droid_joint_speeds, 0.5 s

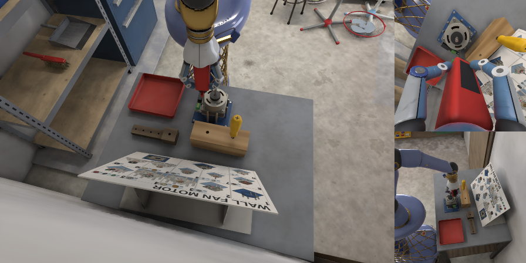R joints -15 19 2 112 0 47 10, 459 123 225, 2 1 -100, 99 13 2, 40, tips 0 -25 145, 26 15 146, -25 15 146. Torso joints 594. Base. Camera 830 219 688, -41 -14 -90, -23 97 -5

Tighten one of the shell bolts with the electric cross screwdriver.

[0.00, 0.02, 0.00, 0.00, -0.01, -0.01, -0.01, 0.82, 0.000, -0.002, 0.003, -0.002, 0.003, -0.001, 0.002, 0.003, 0.000, 0.000, 0.000, 0.000, 0.000]
